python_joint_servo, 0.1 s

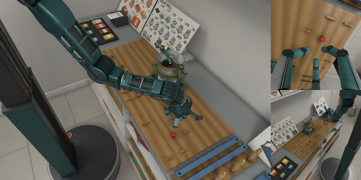R joints 41 28 65 26 -62 138, 492 -307 103, 0 1 -100, -100 9 0, 37, tips 0 -27 152, 23 13 152, -24 14 152. Torso joints 801. Base. Camera 147 -682 864, 24 61 -76, 93 -36 0
arm.servo_j([0.724, 0.496, 1.137, 0.450, -1.089, 2.415])
arm.gripper.move(0.037)
arm.move_thumb(0.000, -0.027, 0.152)
arm.move_index(0.023, 0.013, 0.152)
arm.move_middle(-0.024, 0.014, 0.152)
torso.move(0.801)
base.move(0.000, 0.000, 0.000)

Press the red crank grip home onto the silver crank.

arm.servo_j([0.761, 0.513, 1.033, 0.411, -0.956, 2.477])
arm.move_thumb(0.000, -0.026, 0.152)
arm.move_index(0.023, 0.014, 0.152)
